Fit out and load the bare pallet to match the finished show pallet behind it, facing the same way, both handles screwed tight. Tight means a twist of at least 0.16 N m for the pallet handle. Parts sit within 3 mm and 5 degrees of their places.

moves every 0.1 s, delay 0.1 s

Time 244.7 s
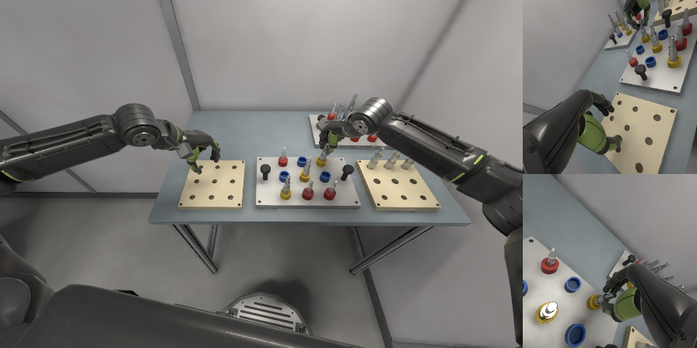C551 R557614368499600500488500599023t515528624i524566626m505566625r490543557l478541552e609568282 L462610346501600501442501419046t515484624i523422626m507423625r490459566l479461559e382562285

R513457498500497500500t500498500i500501499m501502500r500498506l501498504
R526461497500495500500r500499505l501498503
R538469495500493500500
R547481494500491500500l500500502
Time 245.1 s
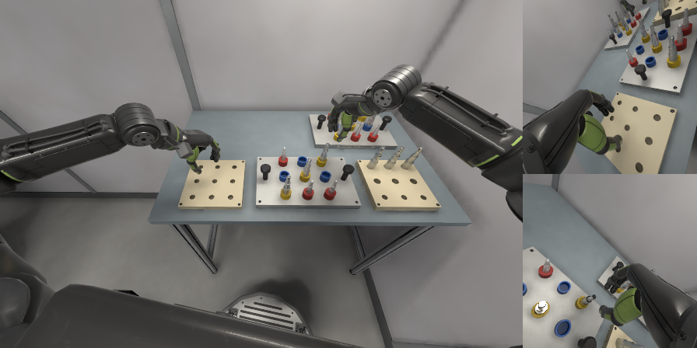C551 R566597367499600500482499598031t514524624i523569625m506569625r490540564l479539557e614561279 L462610346501600501442501419046t515484624i523422626m507423625r490459566l479461559e382562285

R551492494500490500500r500500502
R552502494500490500500l500500501
R551509495500490500500l500500501
R546520495500491500500
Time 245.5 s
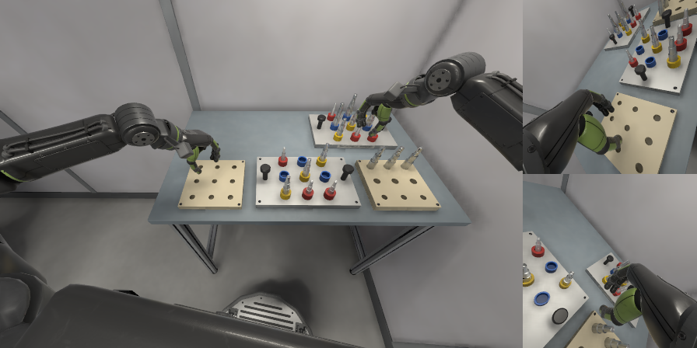C551 R587595365499600500468499595031t514524624i523569625m506569625r490540566l479539559e620562271 L462610346501600501442501419046t515484624i523422626m507423625r490459566l479461559e382562285

R539529495500493500500e506509491
R526536496500495500500
R513537498500497500500
R505531498
